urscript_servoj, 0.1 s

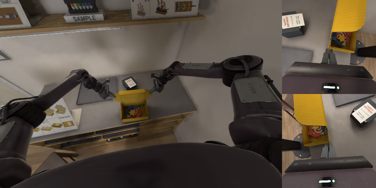R joints 88 36 -122 71 -34 32 -127, 573 -158 984, 1 52 -85, 99 -11 -6, 3. L joints 64 34 -76 60 -66 12 -152, 578 139 980, 0 -52 -85, -99 -10 6, 3. Torso joints 904. Base. Head -9 54. Camera 130 -11 1605, 57 -9 -82, -15 -99 0
servoj([1.5291, 0.6365, -2.1374, 1.2413, -0.5950, 0.5566, -2.2100]) # right
rq_move(249) # right
servoj([1.1182, 0.5883, -1.3313, 1.0423, -1.1542, 0.2058, -2.6603]) # left
rq_move(249) # left
set_torso([0.904])
set_base([0.000, 0.000, 0.0000])
set_head([-0.1503, 0.9500])

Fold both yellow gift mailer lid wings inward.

servoj([1.5204, 0.7033, -2.0991, 1.3411, -0.5775, 0.4416, -2.1311]) # right
rq_move(245) # right
servoj([1.0540, 0.6610, -1.2770, 1.1832, -1.0896, 0.1253, -2.5404]) # left
rq_move(246) # left
